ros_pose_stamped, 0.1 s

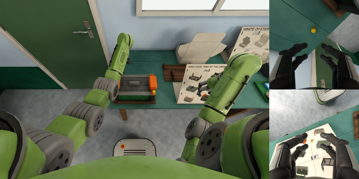R 394 -414 997, 2 1 -100, 36 93 1, 34, tips 19 -25 146, 18 25 147, -18 26 146, -18 -26 146. L 722 107 927, 30 22 -93, -54 84 3, 37, tips 18 26 147, 18 -27 147, -18 -26 146, -18 26 147. Base. Head 0 60. Camera 102 -1 1559, 50 0 -87, 0 -100 0
right_pose: {position: {x: 0.3935, y: -0.4136, z: 0.9975}, orientation: {x: 0.183, y: 0.983, z: 0.004, w: 0.009}}
right_gripper: {position: 0.0343}
right_thumb: {thumb_x: 0.0187, thumb_y: -0.0252, thumb_z: 0.1463}
right_index: {index_x: 0.0184, index_y: 0.0251, index_z: 0.1468}
right_middle: {middle_x: -0.0184, middle_y: 0.0256, middle_z: 0.1463}
right_ring: {ring_x: -0.0184, ring_y: -0.0260, ring_z: 0.1464}
left_pose: {position: {x: 0.7220, y: 0.1070, z: 0.9268}, orientation: {x: -0.273, y: 0.943, z: 0.065, w: 0.177}}
left_gripper: {position: 0.0369}
left_thumb: {thumb_x: 0.0184, thumb_y: 0.0263, thumb_z: 0.1466}
left_index: {index_x: 0.0184, index_y: -0.0266, index_z: 0.1469}
left_middle: {middle_x: -0.0184, middle_y: -0.0265, middle_z: 0.1464}
left_ring: {ring_x: -0.0184, ring_y: 0.0264, ring_z: 0.1469}
base: {forward: 0.0000, left: 0.0000, turn_left: 0.000}
head: {pan: -0.001, tilt: 1.048}

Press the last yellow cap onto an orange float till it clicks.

right_pose: {position: {x: 0.3745, y: -0.4529, z: 0.9944}, orientation: {x: 0.213, y: 0.977, z: -0.001, w: 0.000}}
right_gripper: {position: 0.0346}
right_thumb: {thumb_x: 0.0187, thumb_y: -0.0247, thumb_z: 0.1470}
right_index: {index_x: 0.0184, index_y: 0.0254, index_z: 0.1468}
right_middle: {middle_x: -0.0184, middle_y: 0.0255, middle_z: 0.1463}
right_ring: {ring_x: -0.0184, ring_y: -0.0259, ring_z: 0.1464}
left_pose: {position: {x: 0.7288, y: 0.1038, z: 0.8839}, orientation: {x: -0.279, y: 0.939, z: 0.061, w: 0.190}}
left_gripper: {position: 0.0370}
left_thumb: {thumb_x: 0.0184, thumb_y: 0.0258, thumb_z: 0.1466}
left_index: {index_x: 0.0184, index_y: -0.0258, index_z: 0.1469}
left_middle: {middle_x: -0.0184, middle_y: -0.0266, middle_z: 0.1463}
left_ring: {ring_x: -0.0184, ring_y: 0.0269, ring_z: 0.1468}
base: {forward: -0.0002, left: 0.0000, turn_left: 0.000}
